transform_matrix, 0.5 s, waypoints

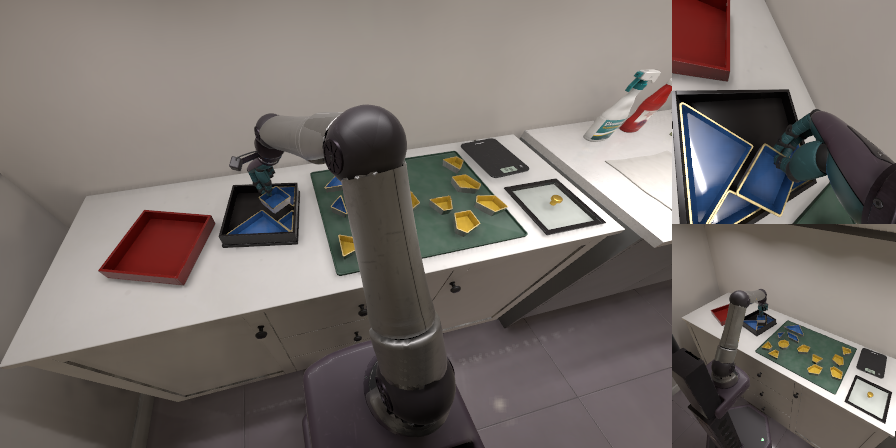R 630 204 94, -15 -11 -98, 80 57 -19, 0, tips 15 39 124, 24 52 125, 6 52 124, -10 42 56, -22 42 51. Base. Camera 17 137 652, 62 -15 -77, -23 -97 0
matrix: -0.577 0.802 -0.154 0.630 0.817 0.566 -0.112 0.204 -0.003 -0.191 -0.982 0.094; gripper: 0.000; thumb: 0.015 0.039 0.124; index: 0.024 0.052 0.125; middle: 0.006 0.052 0.124; ring: -0.010 0.042 0.056; little: -0.022 0.042 0.051
base: 0.000 0.000 0.000

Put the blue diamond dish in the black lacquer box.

matrix: -0.585 0.795 -0.160 0.631 0.811 0.577 -0.099 0.203 0.013 -0.187 -0.982 0.073; thumb: 0.016 0.059 0.116; index: 0.021 0.043 0.121; middle: 0.005 0.043 0.120; ring: -0.011 0.042 0.056; little: -0.021 0.042 0.052
